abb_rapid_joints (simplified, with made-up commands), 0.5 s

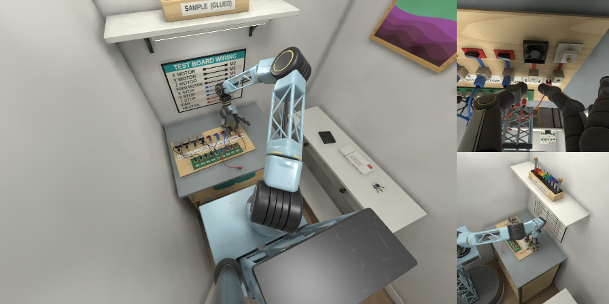R joints 37 66 46 88 137 -79 -69, 664 -113 68, -49 -2 -87, 3 -100 0, 20, tips 0 -23 175, 30 124 157, 0 20 178, -30 123 157. Torso joints 612. Base. Camera 4 178 899, 50 -20 -84, -37 -93 0
MoveAbsJ [36.9,66.1,45.5,87.6,136.5,-78.6,-68.6], v10, fine, tool0;
g_MoveTo 19.9;
Set_thumb [0.0,-22.7,175.4];
Set_index [30.3,124.1,157.4];
Set_middle [0.0,20.5,178.2];
Set_ring [-30.3,123.5,157.5];
Set_torso [612.0];
Set_base [0.0,0.0,0.0];

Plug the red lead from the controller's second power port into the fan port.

MoveAbsJ [35.8,63.1,45.5,88.9,135.1,-77.9,-65.9], v60, fine, tool0;
g_MoveTo 23.6;
Set_thumb [0.0,-24.7,176.3];
Set_index [30.3,124.7,157.2];
Set_middle [0.0,22.5,178.2];
Set_ring [-30.3,124.5,157.0];
Set_base [0.1,-0.1,0.0];
